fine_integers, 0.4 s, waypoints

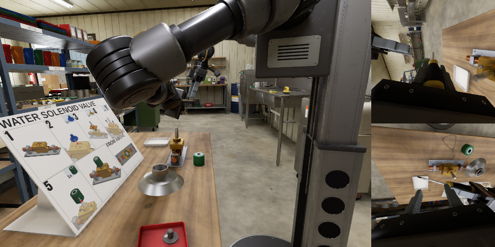R 408 -129 252, 28 26 -93, -50 86 9, 55. L 429 -39 202, 12 -93 -35, 23 37 -90, 30. Camera 138 759 336, 31 -92 -23, -95 -32 -3
40813,-12922,25185,-7083,26956,2587,5453,42867,-3940,20158,1869,24041,-16346,3006

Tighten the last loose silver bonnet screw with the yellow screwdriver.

40720,-10360,25988,-13412,24013,1646,5453,42837,-3927,20157,1890,24032,-16351,24
